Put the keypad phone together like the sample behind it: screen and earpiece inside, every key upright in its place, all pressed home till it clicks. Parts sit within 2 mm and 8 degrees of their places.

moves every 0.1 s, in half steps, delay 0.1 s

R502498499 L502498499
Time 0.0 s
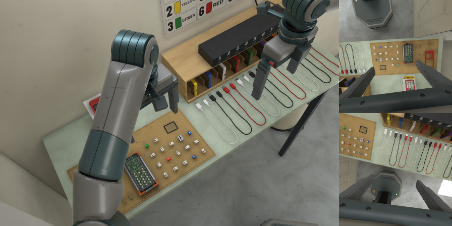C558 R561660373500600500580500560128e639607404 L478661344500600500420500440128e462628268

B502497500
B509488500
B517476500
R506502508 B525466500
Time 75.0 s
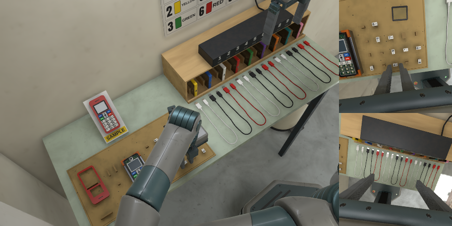C558 R576660422500600500580500560128e654607453 L499722341499600500585501553023e472646261

hold
hold
hold
L502498499500500500496
hold
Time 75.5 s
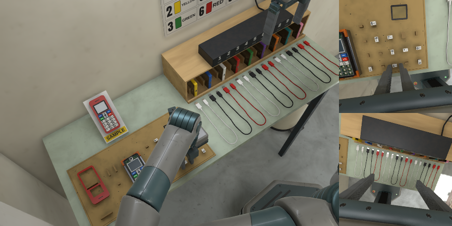C558 R576660422500600500580500560128e654607453 L499723341500600500585500553023e472646261

hold
L502498499500500500496
hold
L503498501500500500496
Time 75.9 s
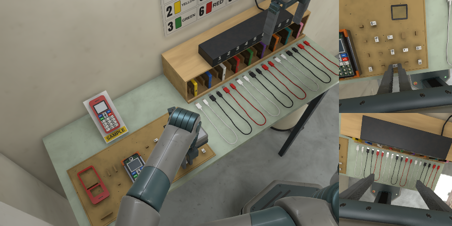C558 R576660422500600500580500560128e654608453 L499723341500600500585500553015e472646261

hold
hold
L502490499
L504480498
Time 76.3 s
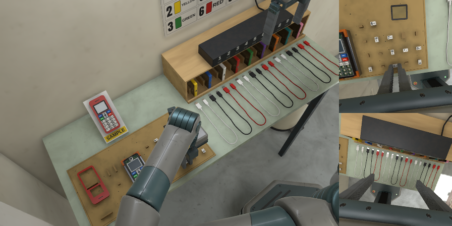C558 R576660422500600500580500560128e654608453 L499723341500600500585500553014e472646261

L489466492
L466454481
L431454467
L395466453
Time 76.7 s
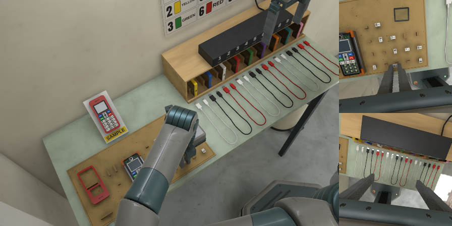C558 R576660422500600500580500560128e654607453 L494717339500600500585500553014e473644256

L368480439
L353492431
L358498431
L378504441
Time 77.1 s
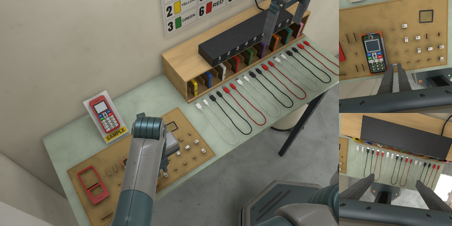C558 R576660422500600500580500560128e654608453 L473715329501600500585499553014e477646244

L412506456e512500474
L450508475
hold
L495502498
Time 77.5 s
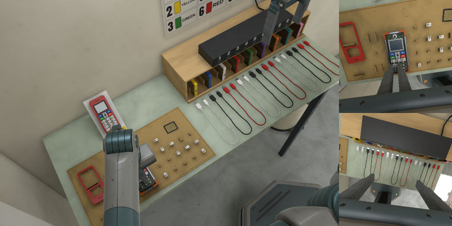C558 R576660422500600500580500560128e654607453 L461716324500600500585500553014e478646241

hold
hold
hold
L504502500
L504506500
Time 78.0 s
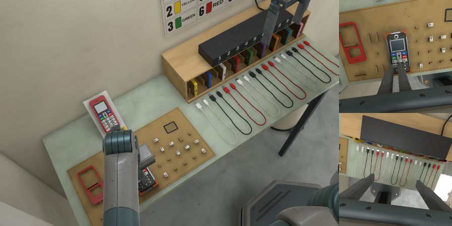C558 R576660422500600500580500560128e654607453 L461717324500600500585500553014e479646241

L504510500
L504510498
hold
L502502499
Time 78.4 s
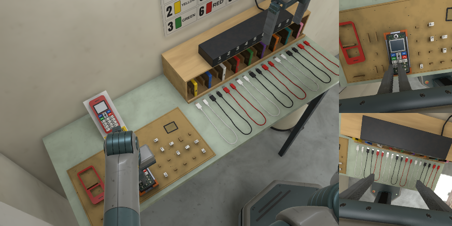C558 R576660422500600500580500560128e654607453 L461718324500600500585500553014e478647241

hold
hold
L503498501500500500514
L503498501500500500509
hold
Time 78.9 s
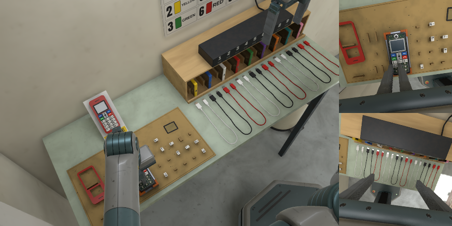C558 R576660422500600500580500560128e654607453 L461719324500600500585500553022e478647241

hold
L504496498
L504490500
L507484501
L515484508
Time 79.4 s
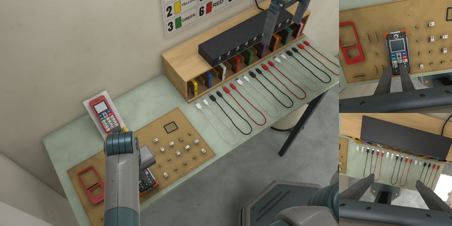C558 R576660422500600500580500560128e654607453 L461718324500600500585500553023e478647241

L523488515
L522500514
L516510510
L508516503
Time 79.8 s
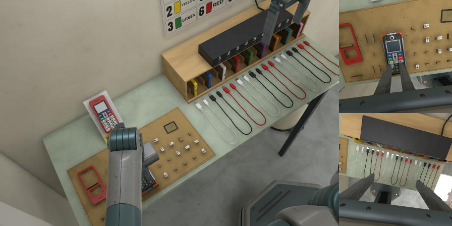C558 R576660422500600500580500560128e654607453 L464717326500600500585500553023e478646242

L504516500
hold
L504510498500500500500
L504500500
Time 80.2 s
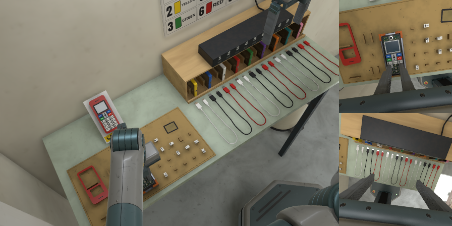C558 R577660422500600500580500560128e654607453 L464718326499600500585501553023e478647242

L504490505
L510482524
L514476551
L525478588e470480590
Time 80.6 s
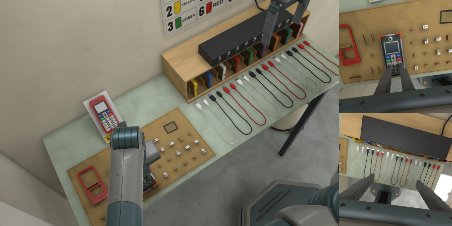C558 R576660422500600500580499560128e654607453 L465717329500600500585500553023e477646245

L533486618e465478619
L538494637e465478635
L540502641
L536516625
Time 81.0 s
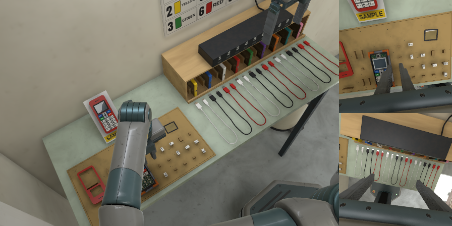C558 R576660422500600500580500560128e654608453 L470715349500600499585501553023e471643264

L529530601
L521534566
L513532536
L509524514
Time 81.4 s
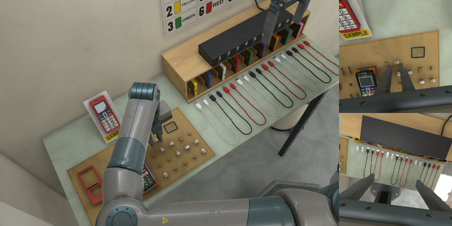C558 R576660422500600500580500560128e654607453 L473720362500600499585501553023e470644277

L506516504
hold
hold
hold
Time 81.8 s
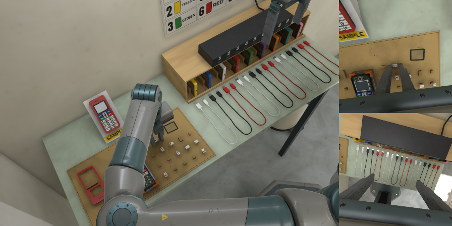C558 R576660422500600500580500560128e654607453 L474723362500600500585500553023e470645278

L502498499
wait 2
L502498499500500500496
hold
L502498499500500500496
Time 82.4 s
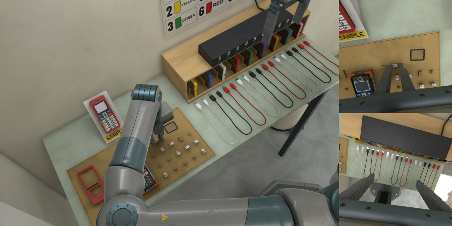C558 R576660422500600500580500560128e654607453 L474723362500600500585500553019e470645278

hold
L504496498500500500496
hold
L504490500
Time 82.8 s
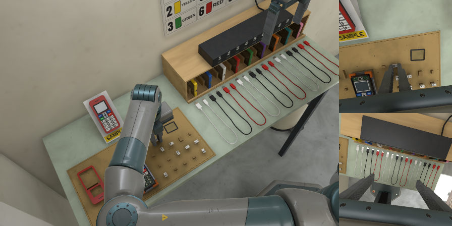C558 R576660422500600500580500560128e654607453 L474723362500600500585500553013e470645278

L503482501
L501466488
L498452468
L493450435
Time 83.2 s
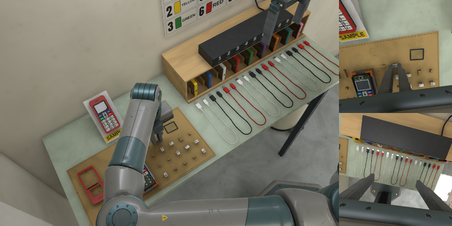C558 R576660422500600500580500560128e654607453 L474720362500600500585500553014e470644276

L490464401
L486480376
L482492362
L481498369
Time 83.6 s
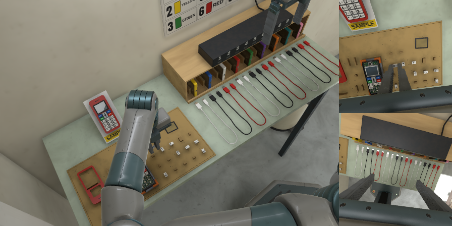C558 R576660422500600500580500560128e654608453 L471715347500600500585500553014e473644258

L483502388
L488506419
L492506453
L497506479
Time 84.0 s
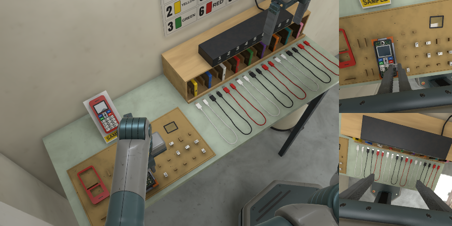C558 R576660422500600500580500560128e654608453 L469715330500600500585500553014e477646244

hold
hold
hold
hold
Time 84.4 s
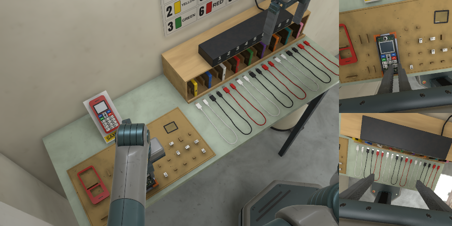C558 R576660422500600500580500560128e654608453 L468716328500600500585500553014e477647244

L504502498
L504506500
L504510500
L504510498
hold
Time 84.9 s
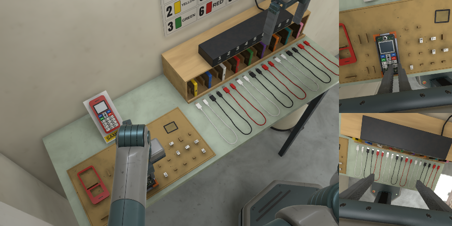C558 R576660422500600500580500560128e654608453 L468718328500600500585500553014e477647244

L502502499
L502500499
hold
hold
hold
